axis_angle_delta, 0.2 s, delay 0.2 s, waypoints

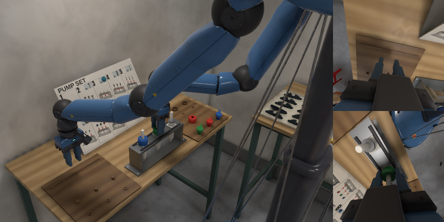R 430 81 935, 0 0 -100, -94 35 0, 38. L 573 394 888, 0 0 -100, 0 -100 0, 30. Base. Camera -261 859 1710, 53 -64 -55, -76 -65 2

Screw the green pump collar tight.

right position: 0.0 0.0 0.0; rotation: -0.08 -0.11 0.99 0.1; gripper: 5.8
left position: 0.0 0.0 0.0; rotation: 0.62 -0.78 0.07 0.3
base: 0.0 0.0 0.0
